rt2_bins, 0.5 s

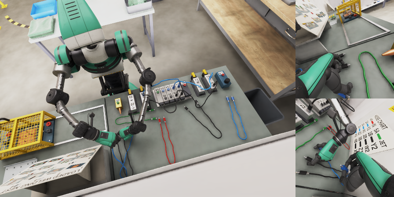R 682 -1 158, 26 -6 -96, 21 98 0, 1, tips 19 36 105, 18 58 108, 7 45 62, -10 43 55, -22 42 50. L 587 56 12, -28 -5 -96, -17 99 0, 44, tips 15 -7 120, 15 -87 121, 7 -44 74, -10 -40 66, -21 -39 60. Base. Camera 888 234 992, -46 3 -89, 25 96 -9

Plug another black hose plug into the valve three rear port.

0 128 128 128 128 128 128 255 128 128 128 128 128 128 128 128 128 128 128 128 128 128 129 128 119 128 128 131 114 208 130 113 117 129 144 118 128 128 128 128 128 128 128 128 128 128 128 128
